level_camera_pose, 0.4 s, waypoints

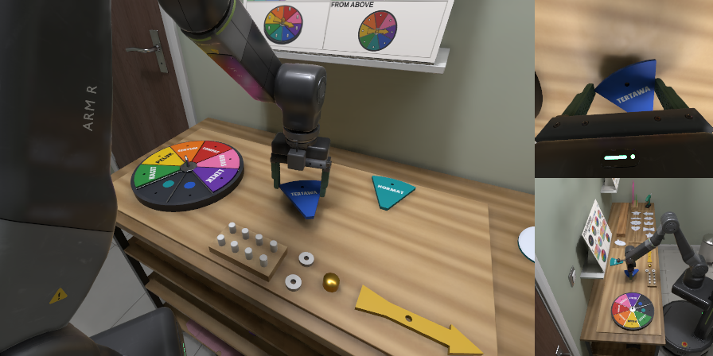R 55 385 468, 0 100 1, 95 0 -32, 94. Base. Camera 444, -3 61 79, 100 5 0
R514596367500600501595500468094 B500500500

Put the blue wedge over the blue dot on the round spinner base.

R500593369498600502592501539086
